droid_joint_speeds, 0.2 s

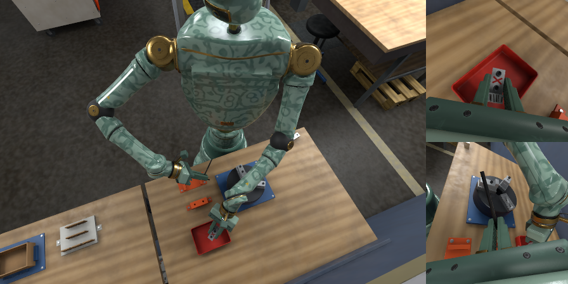R joints 59 53 -89 106 130 -39 72, 379 -86 156, -2 84 -54, 70 40 60, 4. L joints 39 1 -50 60 30 -47 -153, 587 -34 50, 60 -38 -71, -53 -85 0, 24. Torso joints 431. Base. Camera 649 -25 1029, -45 -4 -89, -6 100 -1

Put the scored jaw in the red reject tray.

[0.00, 0.00, 0.00, 0.00, 0.00, 0.00, 0.00, 1.00, 0.02, -0.06, -0.06, -0.26, -0.06, 0.26, -0.07, 0.99, 0.000, 0.000, 0.000, 0.00]
